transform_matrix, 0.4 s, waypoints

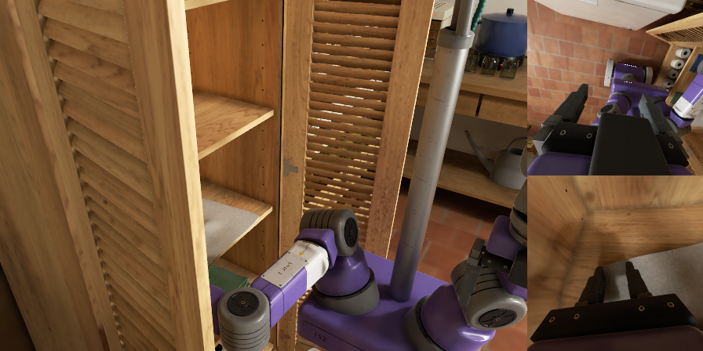R 360 -646 802, 16 -73 -67, -98 -22 0, 38. L 290 200 1164, 0 0 -100, 0 -100 0, 94. Camera 800 161 1610, -71 -48 -51, -56 83 0
right matrix: 0.147 -0.977 0.158 0.360 -0.651 -0.215 -0.728 -0.646 0.745 0.004 -0.667 0.802; gripper: 0.038
left matrix: 1.000 0.000 0.000 0.290 0.000 -1.000 0.000 0.200 0.000 0.000 -1.000 1.164; gripper: 0.094

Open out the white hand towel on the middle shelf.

right matrix: 0.147 -0.976 0.157 0.360 -0.652 -0.215 -0.727 -0.646 0.744 0.004 -0.668 0.799
